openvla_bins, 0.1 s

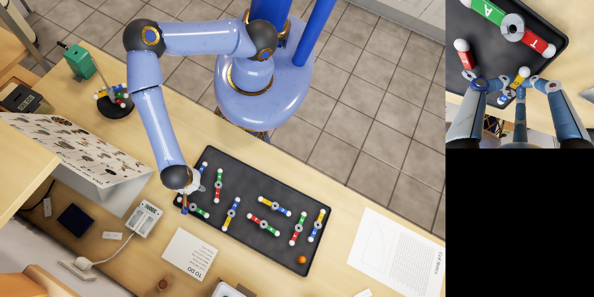R -107 115 953, 5 19 98, -88 -46 13, 9, tips 0 -18 146, 7 7 143, -7 7 142. Base. Camera 961, 6 -38 -92

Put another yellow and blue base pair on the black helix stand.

127 122 119 128 128 128 0 128 128 128 128 128 128 128 128 128 128 128 128
